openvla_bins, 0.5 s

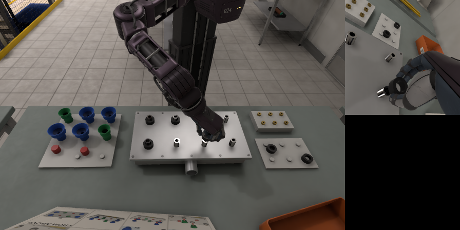R 105 59 575, -3 67 74, 95 25 -19, 27, tips 13 19 104, 19 59 105, 5 59 105, -8 34 55, -18 33 50. Base. Camera 583, 3 -67 -74

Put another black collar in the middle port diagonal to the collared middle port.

127 133 139 128 128 128 76 128 128 128 129 127 129 128 128 128 128 128 128 128 128 128 128 128 128
